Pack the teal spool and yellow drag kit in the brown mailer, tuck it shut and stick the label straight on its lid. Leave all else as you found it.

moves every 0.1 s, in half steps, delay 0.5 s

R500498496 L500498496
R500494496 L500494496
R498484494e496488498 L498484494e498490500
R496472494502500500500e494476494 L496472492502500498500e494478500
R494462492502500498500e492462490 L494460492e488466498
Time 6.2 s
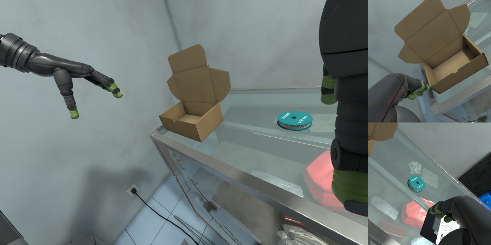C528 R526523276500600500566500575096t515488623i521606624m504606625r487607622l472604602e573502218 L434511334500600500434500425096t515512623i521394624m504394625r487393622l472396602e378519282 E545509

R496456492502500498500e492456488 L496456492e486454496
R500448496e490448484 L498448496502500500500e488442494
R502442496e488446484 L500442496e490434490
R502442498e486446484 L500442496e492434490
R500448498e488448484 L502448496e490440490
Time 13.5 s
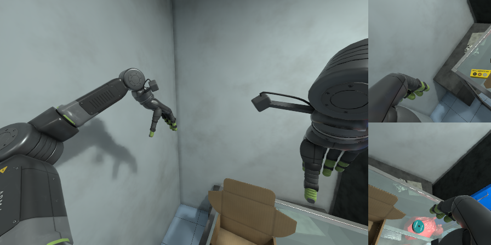C511 R567544311500600500570500571096t515488623i521606624m504606625r487607622l472604602e596519232 L478531375500600500430500429096t515512623i521394624m504394625r487393622l472396602e410524316 E545509

R506542500e507544510 L506542500e505552512
R504552500e511552509 L504552500e503562514
R504556500e511552511 L504554500498500502500e503566514
R502552498498500502500e511550511 L502552498e503564514
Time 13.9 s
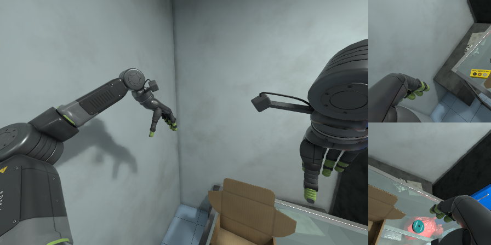C511 R567544311500600500570500571096t515488623i521606624m504606625r487607622l472604602e596519232 L478531375500600500430500429096t515512623i521394624m504394625r487393622l472396602e410524317 E545509

R502544498e509546511 L502542498e505556510
R502540498e509546511 L502540498e505554508
R500542498e509548511 L502542498e505558510
R500544498e509548513 L502544498e505560512
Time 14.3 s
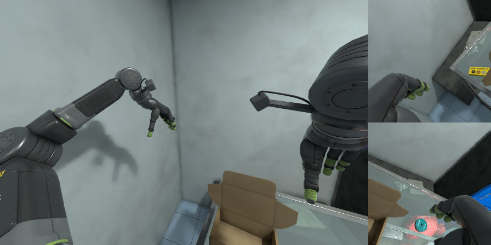C512 R566548307500600500570500571096t515488623i521606624m504606625r487607622l472604602e596521230 L477535371500600499430500429096t515512623i521394624m504394625r487393622l472396602e409528314 E545509

R500544498e509546513 L500542498e505560512
R500540496e509546511 L500538496e505558510
R500542494e511548513 L500540494e505562512
R500536494502500498500e509544513 L498536494e507560510
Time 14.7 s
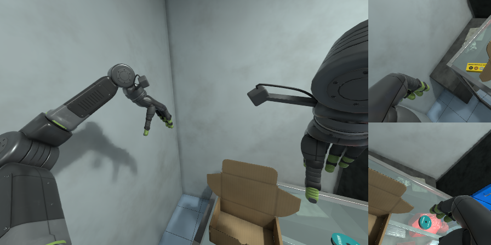C514 R563545303499600499570501571096t515488623i521606624m504606625r487607622l472604602e595519227 L474533367500600499430499429096t515512623i521394624m504394625r487393622l472396602e406527312 E545509

R498524494e505540514 L498524494502500500500e508550505
R496506494 L496508494
L497496492
L498492494500500498500
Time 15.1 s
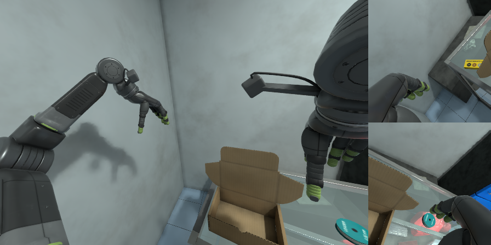C516 R556545297499600499570501571096t515488623i521606624m504606625r487607622l472604602e590519223 L468532361500600499430499429096t515512623i521394624m504394625r487393622l472396602e400529308 E545509

hold
hold
L502502500
E495503
